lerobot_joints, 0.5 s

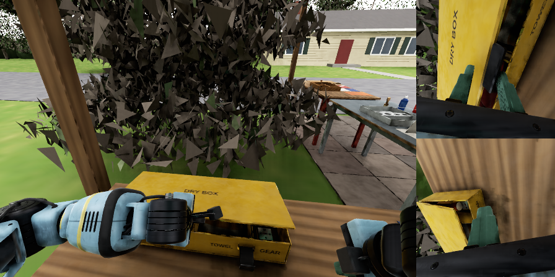R joints 96 39 -69 127 -116 97 -24, 452 -126 230, 41 11 -91, -87 -24 -42, 0. L joints 79 48 -69 130 29 -99 -7, 495 226 171, 66 17 -73, -71 -18 -68, 35. Torso joints 456. Base. Head 22 26. Camera 168 34 603, 83 34 -44, 38 -93 0
{"right_j1.pos": 96.0, "right_j2.pos": 39.2, "right_j3.pos": -69.0, "right_j4.pos": 127.5, "right_j5.pos": -115.7, "right_j6.pos": 96.8, "right_j7.pos": -24.0, "right_grip.pos": 0, "left_j1.pos": 79.3, "left_j2.pos": 47.8, "left_j3.pos": -69.2, "left_j4.pos": 130.1, "left_j5.pos": 28.9, "left_j6.pos": -98.7, "left_j7.pos": -6.5, "left_grip.pos": 32, "t1.pos": 456.2, "forward.pos": 0.0, "left.pos": 0.0, "turn_left.pos": 0.0, "pan.pos": 22.1, "tilt.pos": 26.1}

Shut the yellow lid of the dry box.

{"right_j1.pos": 95.9, "right_j2.pos": 39.2, "right_j3.pos": -69.1, "right_j4.pos": 127.4, "right_j5.pos": -115.7, "right_j6.pos": 96.8, "right_j7.pos": -24.0, "right_grip.pos": 0, "left_j1.pos": 75.7, "left_j2.pos": 48.0, "left_j3.pos": -71.8, "left_j4.pos": 128.5, "left_j5.pos": 24.9, "left_j6.pos": -95.2, "left_j7.pos": -5.1, "left_grip.pos": 32, "t1.pos": 456.3, "forward.pos": 0.0, "left.pos": -0.1, "turn_left.pos": 0.0, "pan.pos": 22.0, "tilt.pos": 26.1}
